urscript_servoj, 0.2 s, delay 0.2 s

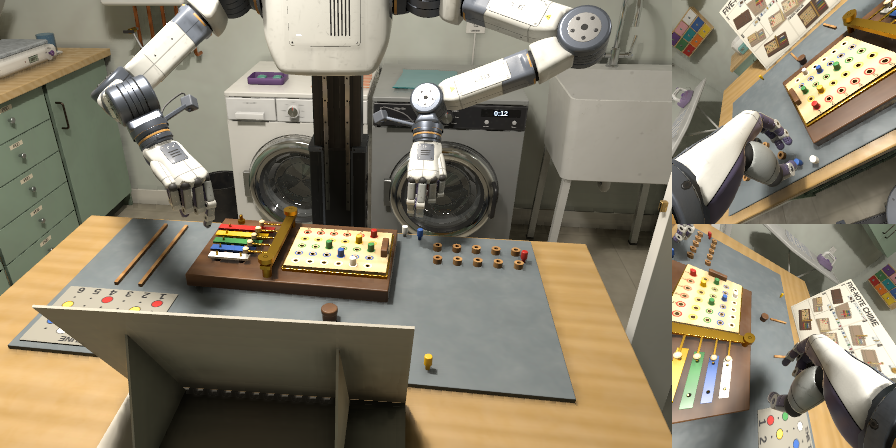R joints 39 41 -38 97 70 -70 -24, 558 -180 1022, 0 1 -100, 54 84 0, 30, tips 15 16 124, 15 77 125, 6 44 74, -10 40 66, -22 39 59. L joints 65 64 -122 140 -1 -72 102, 332 215 938, 0 0 -100, -100 3 0, 24, tips 15 -27 124, 24 -66 126, 7 -67 125, -10 -40 66, -21 -39 60. Torso joints 842. Base. Camera 1417 181 1490, -87 -11 -48, -12 99 -2
servoj([0.6748, 0.7181, -0.6594, 1.6995, 1.2154, -1.2301, -0.4192]) # right
rq_move(176) # right
set_thumb([0.015, 0.016, 0.124]) # right
set_index([0.015, 0.077, 0.125]) # right
set_middle([0.006, 0.044, 0.074]) # right
set_ring([-0.010, 0.040, 0.066]) # right
set_little([-0.022, 0.039, 0.059]) # right
servoj([1.1428, 1.1221, -2.1215, 2.4494, -0.0161, -1.2556, 1.7836]) # left
rq_move(191) # left
set_thumb([0.015, -0.027, 0.124]) # left
set_index([0.024, -0.066, 0.126]) # left
set_middle([0.007, -0.067, 0.125]) # left
set_ring([-0.010, -0.040, 0.066]) # left
set_little([-0.021, -0.039, 0.060]) # left
set_torso([0.842])
set_base([0.000, 0.000, 0.0000])

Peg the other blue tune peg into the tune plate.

servoj([0.6754, 0.7187, -0.6594, 1.7013, 1.2149, -1.2309, -0.4180]) # right
rq_move(177) # right
set_thumb([0.016, 0.016, 0.124]) # right
set_index([0.015, 0.078, 0.125]) # right
set_middle([0.006, 0.043, 0.073]) # right
set_little([-0.021, 0.039, 0.059]) # right
servoj([1.0430, 1.1021, -2.1334, 2.3388, -0.1282, -1.1897, 1.8415]) # left
set_index([0.024, -0.067, 0.126]) # left
set_base([0.000, 0.000, -0.0005])
